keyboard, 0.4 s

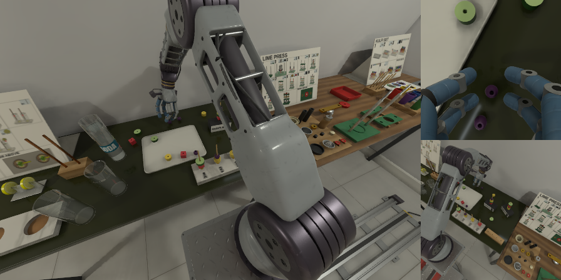R -229 464 574, -22 94 -27, -78 0 63, 33, tips 18 -24 147, 18 25 147, -18 24 146, -18 -24 147. Base. Head -21 48. Camera 519, 0 75 66, 100 0 0

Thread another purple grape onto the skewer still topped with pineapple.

> f4 s1
